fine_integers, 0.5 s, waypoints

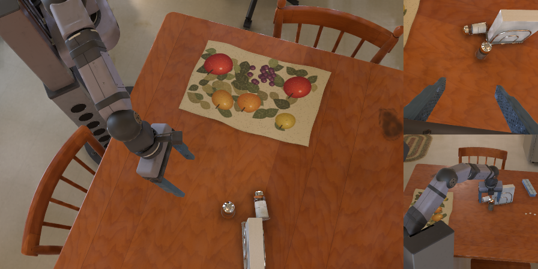R 138 -595 171, 26 -31 -91, -63 -77 8, 95. Camera 115 -861 1166, 11 33 -94, 90 -44 -5
13790,-59475,17065,27171,-9492,5324,9475

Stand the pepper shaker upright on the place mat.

18811,-66286,13573,23944,-13035,7388,8049
